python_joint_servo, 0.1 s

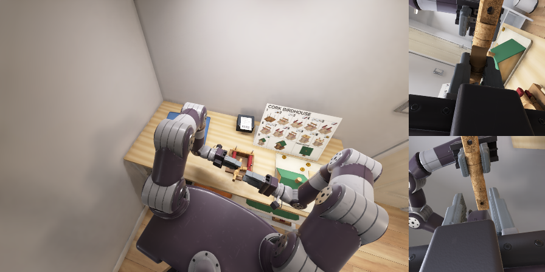R joints 17 59 31 106 -106 -86 87, 309 -41 227, 0 100 0, -20 0 -98, 36. L joints 10 48 53 82 -99 -89 -82, 345 13 216, 0 -100 -1, -20 1 -98, 21. Torso joints 875. Base. Head 26 55. Camera 8 30 891, 52 26 -82, 44 -90 0
right.servo_j([0.290, 1.023, 0.539, 1.845, -1.847, -1.498, 1.515])
right.gripper.move(0.036)
left.servo_j([0.168, 0.841, 0.920, 1.437, -1.736, -1.557, -1.427])
left.gripper.move(0.021)
torso.move(0.875)
base.move(0.000, 0.000, 0.000)
head.move(0.458, 0.954)

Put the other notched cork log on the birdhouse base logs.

right.servo_j([0.289, 1.024, 0.539, 1.843, -1.848, -1.499, 1.516])
left.servo_j([0.168, 0.842, 0.920, 1.437, -1.738, -1.558, -1.428])
left.gripper.move(0.018)
